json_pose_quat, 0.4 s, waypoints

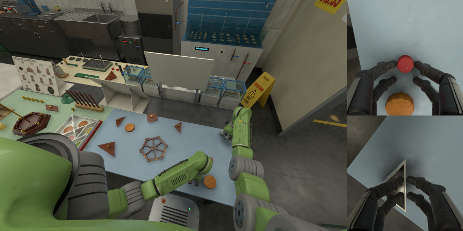R 588 -244 883, 0 0 -100, -73 68 0, 3, tips 19 -9 146, 18 10 146, -18 11 146, -18 -10 147. L 289 -59 865, 0 0 -100, 100 0 0, 32, tips 19 24 147, 18 -24 146, -18 -25 146, -18 24 147. Base. Camera 106 17 1658, 59 15 -79, 24 -97 0
{"right": {"position": [0.588, -0.244, 0.883], "rotation": [0.001, 0.397, -0.918, -0.001], "gripper": 0.003, "thumb": [0.019, -0.009, 0.146], "index": [0.018, 0.010, 0.146], "middle": [-0.018, 0.011, 0.146], "ring": [-0.018, -0.010, 0.147]}, "left": {"position": [0.289, -0.059, 0.865], "rotation": [0.001, -0.707, -0.707, 0.000], "gripper": 0.032, "thumb": [0.019, 0.024, 0.147], "index": [0.018, -0.024, 0.146], "middle": [-0.018, -0.025, 0.146], "ring": [-0.018, 0.024, 0.147]}, "base": [0.000, 0.000, 0.000]}

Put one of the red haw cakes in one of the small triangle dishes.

{"right": {"rotation": [0.000, 0.397, -0.918, 0.000], "gripper": 0.001, "thumb": [0.019, 0.004, 0.141], "index": [0.018, -0.008, 0.139], "middle": [-0.018, -0.007, 0.139], "ring": [-0.018, 0.009, 0.138]}, "left": {"position": [0.289, -0.059, 0.866], "rotation": [-0.002, -0.706, -0.708, 0.001], "gripper": 0.011, "thumb": [0.019, 0.005, 0.140], "index": [0.018, 0.004, 0.135], "middle": [-0.018, 0.002, 0.136], "ring": [-0.018, -0.003, 0.136]}}
